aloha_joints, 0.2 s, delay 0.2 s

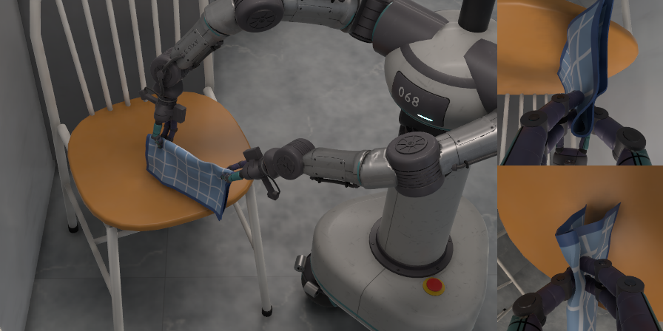R joints 117 23 -29 81 -131 34 -82, 364 -402 559, 24 4 -97, -96 -16 -24, 0, tips 0 -4 97, 8 4 98, -8 3 97. L joints 79 -20 67 57 74 18 95, 340 -243 565, 25 -74 -62, 97 14 21, 0, tips 0 4 97, 8 -3 98, -8 -2 98. Torso joints 24. Camera 1103 512 1730, -51 -46 -73, -69 72 2
[1.371, -0.347, 1.174, 0.987, 1.287, 0.313, 1.659, 0.00, 0.000, 0.004, 0.097, 0.008, -0.003, 0.098, -0.008, -0.002, 0.098, 2.045, 0.400, -0.504, 1.407, -2.285, 0.592, -1.431, 0.00, 0.000, -0.004, 0.097, 0.008, 0.004, 0.098, -0.008, 0.003, 0.097, 0.024]

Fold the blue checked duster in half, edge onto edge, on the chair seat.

[1.384, -0.363, 1.178, 0.926, 1.375, 0.321, 1.539, 0.00, 0.000, -0.014, 0.087, 0.008, 0.012, 0.090, -0.008, 0.012, 0.091, 2.062, 0.412, -0.490, 1.390, -2.264, 0.583, -1.434, 0.00, 0.000, 0.010, 0.089, 0.008, -0.008, 0.092, -0.008, -0.007, 0.092, 0.024]
